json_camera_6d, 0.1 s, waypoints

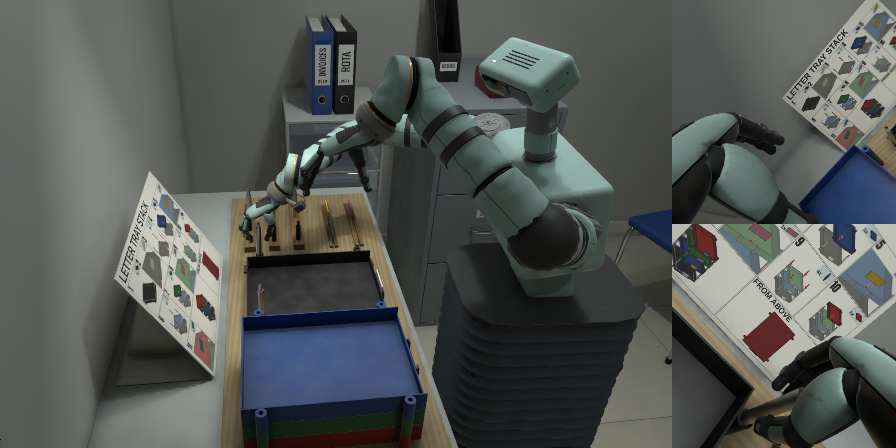R -192 33 1427, -4 84 54, -99 3 -13, 26, tips 13 20 104, 18 58 105, 3 60 105. L 2 -60 931, -3 85 53, 100 -1 7, 81, tips 13 10 103, 18 -89 104, 3 -90 105. Base. Camera 888, 3 -85 -53
{"right": {"position": [-0.192, 0.033, 1.427], "rotation": [0.130, 0.539, -0.832, -0.990, 0.033, -0.133], "gripper": 0.026, "thumb": [0.013, 0.020, 0.104], "index": [0.018, 0.058, 0.105], "middle": [0.003, 0.060, 0.105]}, "left": {"position": [0.002, -0.060, 0.931], "rotation": [-0.064, -0.531, 0.845, 0.998, -0.012, 0.068], "gripper": 0.081, "thumb": [0.013, 0.010, 0.103], "index": [0.018, -0.089, 0.104], "middle": [0.003, -0.090, 0.105]}, "base": [0.000, 0.000, 0.000]}

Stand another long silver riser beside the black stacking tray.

{"right": {"position": [-0.192, 0.033, 1.426], "rotation": [0.130, 0.539, -0.832, -0.991, 0.033, -0.133], "gripper": 0.032, "thumb": [0.013, 0.017, 0.104], "index": [0.018, 0.062, 0.105], "middle": [0.003, 0.062, 0.105]}, "left": {"position": [0.002, -0.060, 0.931], "rotation": [-0.064, -0.529, 0.846, 0.998, -0.013, 0.067], "gripper": 0.081, "thumb": [0.013, 0.010, 0.103], "index": [0.018, -0.089, 0.104], "middle": [0.003, -0.090, 0.105]}, "base": [0.000, 0.001, 0.000]}
